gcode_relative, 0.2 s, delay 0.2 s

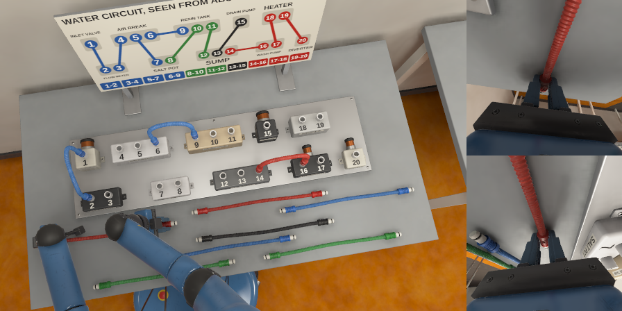R 358 14 19, -1 -43 -90, 100 0 -1, 20. L 360 396 19, 0 43 -90, -100 0 0, 20. Base. Camera 270 -198 1361, 21 -4 -98, -16 -99 0

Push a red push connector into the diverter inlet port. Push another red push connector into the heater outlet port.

T1 G91 G1 X0.0 Y0.1 Z19.2 A3.5 B-0.1 C0.0 S0.0
T2 G91 G1 X0.1 Y-0.2 Z18.2 A-3.5 B0.1 C0.0 S0.0
